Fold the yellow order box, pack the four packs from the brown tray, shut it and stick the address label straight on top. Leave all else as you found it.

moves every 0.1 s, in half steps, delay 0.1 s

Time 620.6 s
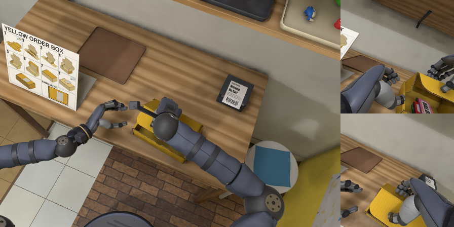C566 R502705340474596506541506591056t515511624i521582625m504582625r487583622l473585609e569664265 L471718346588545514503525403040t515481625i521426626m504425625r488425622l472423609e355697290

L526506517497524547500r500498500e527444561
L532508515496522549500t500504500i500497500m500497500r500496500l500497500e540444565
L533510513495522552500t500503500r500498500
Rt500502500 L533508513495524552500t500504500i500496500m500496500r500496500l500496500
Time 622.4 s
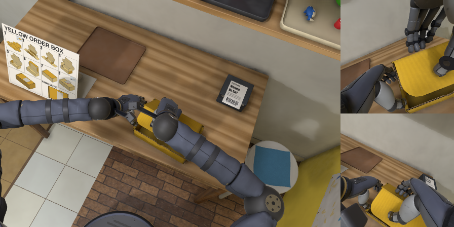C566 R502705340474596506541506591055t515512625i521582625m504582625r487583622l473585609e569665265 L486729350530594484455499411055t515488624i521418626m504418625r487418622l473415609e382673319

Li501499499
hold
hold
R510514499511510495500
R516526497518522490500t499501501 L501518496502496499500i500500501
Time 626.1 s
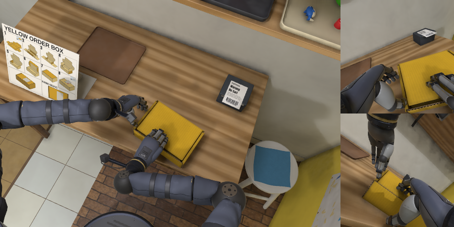C566 R498736326521589540547455576079t515501625i521594625m504597625r487593622l472595607e553685271 L486729350530594485457499410056t516489624i521417626m504418625r487418622l473415609e382673319

Rm500490500
R503500497t500503499i500494500m500492500r500497500l500496502
R514464485500496500500t500503500m500493501r500496500
R532428476506490498500t500504500i500493501m500491501r500496500l500493502e550454487 L499512498502500499500t498498501i500504500m500503500r500503500l500503500
R559422468513482494500t500505500i500495500m500495500r500496500l500495501e578438468 L501486498504512501500t499496500i500502500m500501500
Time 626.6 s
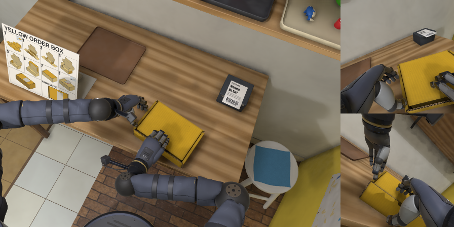C566 R500731323520589542545454577070t515504624i521588625m504590625r487590622l472591609e555684270 L486729350530594485457499410056t516489624i521418626m504418625r487418622l473415609e382673319

R582438461518478490500t500509500i500494500m500495500r500492500l500495500e598438443 L504460499508524500500t500491500i500504500m500502500r500504500l500504500
R591448456522476489500t500504500i500495500m500495500r500496500l500496500e604442421 L513456502510538499500t501486498i500506499m500504499
R591456454522476489500t500507500i500495500m500495500r500493500l500496500e600446403 L517472501511548503500t501490499r500502500l500502500
R592468474520478492500t500504500i500495500m500495500l500496500e595454386 L520482504513552502500t500501500i500501500m500501500
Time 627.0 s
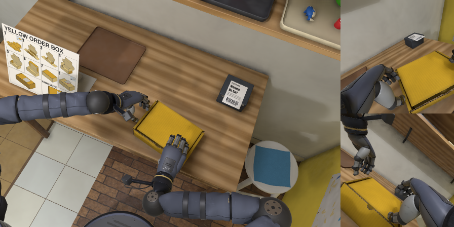C566 R517717315518580557528440575056t515511625i521581625m504583625r487584622l473584609e575670258 L487723350526595483438503421040t515478624i521424625m504422625r487422622l473420609e381669320

R597480502522480496500i500495500m500495500r500495500l500496500e577464381 L521486506513552500500t499506501i500499501m500501501r500502500l500502500
R594496534521488500500t500504500i500496500m500495500r500495500l500496500e548478410 L521490508511552503500m500501501
R589510559518494505500t500504500i500497500m500495500r500495500l500496500e527502438 L521492506511552503500t500502500i500501500m500503500r500502500l500502500
R586514570519496507500t500504500e516514457 L518494505511552503500m500502500
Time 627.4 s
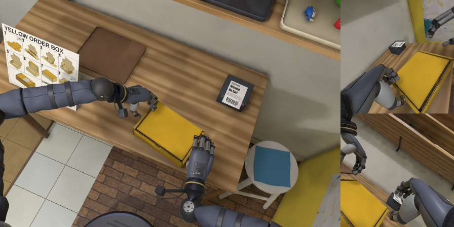C566 R538713318512569571517428567045t515516624i521575625m504577625r487577622l473579609e591662235 L492720351517597483412507452043t515482624i521424626m504424625r487423622l473421609e386666322

R588514570519498507500t500504500i500498500m500497500r500497500l500497500e509514474 L520494502513552502500m500501500r500502500l500502500
R586512572519498507500m500499500e502512493 L521494500513552502500t500495500i500503500m500501500
R585512575519498507500t500507499i500496500m500498500r500498500l500498500e496516507 L521494500511552503500t500498500i500502500m500502500r500502500l500502500
R586516577519498507500t500502500i500499500m500499500e491520519 L521492502511552503500t500497500i500502500
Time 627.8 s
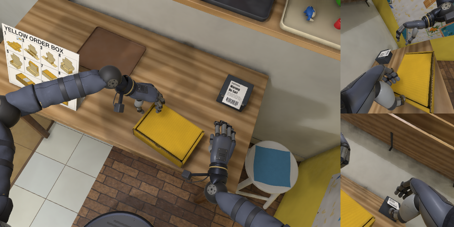C566 R557716334507559580519420557038t515520624i521573625m504573625r487573622l473575609e593665229 L496719352509599487401508490039t515480624i521426625m504425625r487425622l473423609e395669324

R581522576519498507500t500506499i500497500m500497500r500499500e484534530 L520490502511552503500t500499500i500501500m500502500r500502500l500502500
R562544575520498502500t500501500i500499500m500499500e471564542 L518490503511552503500t500496500i500502500
R540566571520500498500t500499500i500500501 L518490503513552502500t500499500m500502500
R517568556518502497500i500501500 L517492501514552504500t500497500i500502500r500501500
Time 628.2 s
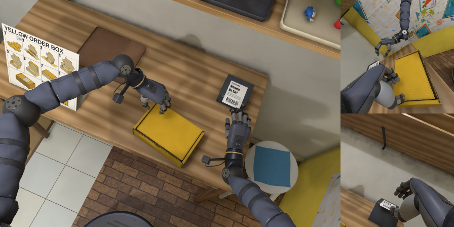C566 R573723351504548587520414547031t515525624i521570625m504571625r488572622l473574609e590673235 L500717353503600493405505531034t515477624i521428625m504428625r488427622l473425609e408669325

R499550538514502498500 L517492501512550505500t500501500i500501500
R493526519 L510496499507530502500
R495508506 L502498499i500499500
L498498501
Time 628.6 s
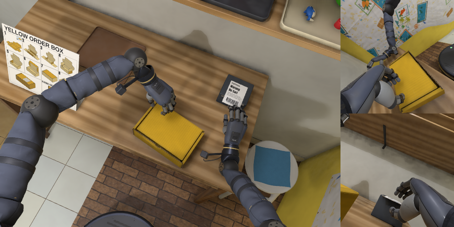C566 R574732358505541591519410540034t515523624i521571625m504572625r488572622l473574609e581685245 L503715353500600500417500556033t515477624i521429625m504429625r488428622l473425609e420668325

R498500501500500500500 L500498500500500500500
L500500500
R500500500
R501498502
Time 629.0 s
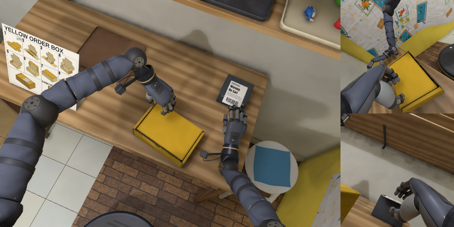C566 R574732358505541591519410540034t515522624i521571625m504572625r488572622l473574609e581685245 L503715353500600500418500557034t515477624i521428625m504429625r488428622l473425609e421668325

R507498517
R514502531
R514504533
R513502529500498500500e482522510
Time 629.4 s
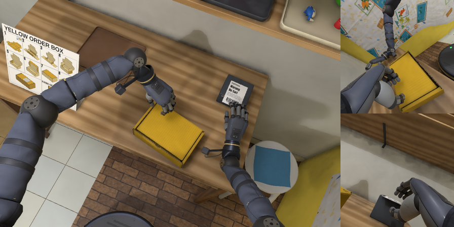C566 R576732362505541591519410539034t515522624i521571625m504572625r488572622l473574609e579686247 L502715353500600500417500556034t515477624i521428625m504429625r488428622l473425609e420668325

R507498523e486540489
R508500514e488546483
R510500505e494530487
hold
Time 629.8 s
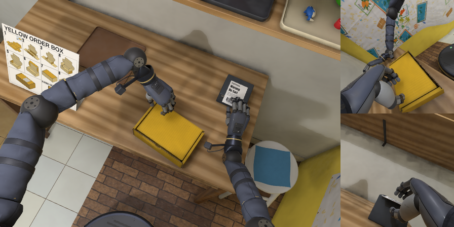C566 R578732367505541591519410540034t515522624i521571625m504572625r488572622l473574609e575693247 L502715353500600500417500556034t515477624i521428625m504429625r488428622l473425609e420668325

hold
Rt500503500i500496500m500496500r500495500l500497500
Rt500504500m500495500r500494500l500496500
Ri500496500m500495500r500494500l500496500
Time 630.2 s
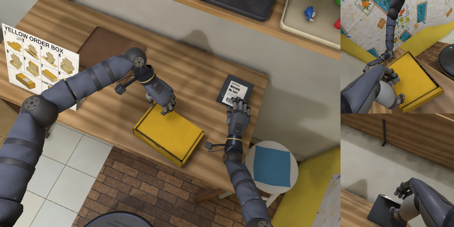C566 R578732367505541591518410540030t515524624i521569625m504570625r488570622l473573609e575695246 L503715353500600500417500556034t515477624i521428625m504429625r488428622l473425609e420668325

Rt500504500i500496500m500495500r500494500l500495500
Ri500496500m500495500r500494500l500495500
Rt500503500i500495500m500495500r500494500l500495500
Rt499503500i500495500m500495500r500494500l500495500
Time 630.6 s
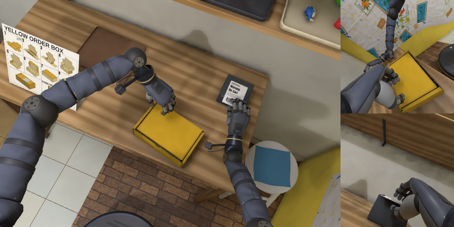C566 R578732367505541591519410540020t516528624i521564625m504563625r488562622l473567609e575695246 L503715353500600500417500556034t515477624i521428625m504429625r488428622l473425609e420668325

Rt499504500i500495500m500495500r500495500l500495500
Rt500504500i500495500m500495500l500495500
Rt500504500i500495500l500495500
Rt500504500i500497500
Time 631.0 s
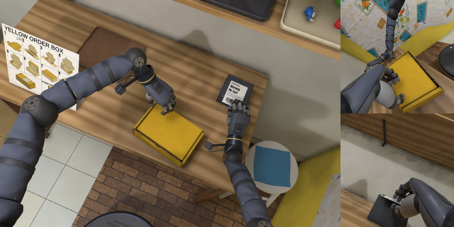C566 R578732367505541591519410540010t515532624i521558625m504557626r487557622l473561609e575695246 L503715353500600500417500556034t515477624i521428625m504429625r488428622l473425609e420668325

Rt500504500
Rt500501500i500499500
Rt500503499i500497499m500499499r500499499
Rt500503499
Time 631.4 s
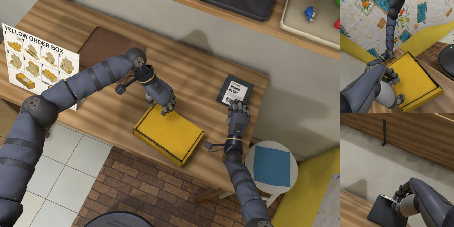C566 R578732367505541591518410540005t515536624i521556625m504556626r487557622l473558609e575695246 L503715353500600500417500556034t515477624i521428625m504429625r488428622l473425609e420668325

hold
Ri500499500m500497500l500493500
hold
hold
